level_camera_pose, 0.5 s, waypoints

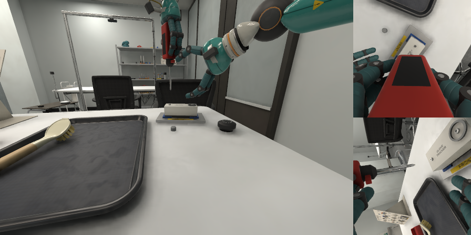R 29 -4 438, -66 44 61, 32 90 -30, 109, tips 0 -64 145, 12 63 146, -12 62 147. L -23 -88 511, 0 100 0, -48 0 88, 36, tips 0 25 145, 12 -28 146, -12 -27 146. Base. Head 22 17. Camera 918, 0 30 96, 100 0 0
R507499359434544561532590470109t500500500i500500500m500500500 L494478378500600500452500588036t500500500i500500500m500500500 B500500500 E500500

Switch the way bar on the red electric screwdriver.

R506499360435544562532590470110t500500501 L494478378500600500452500588020t500470487i500525491m500524492 E501500
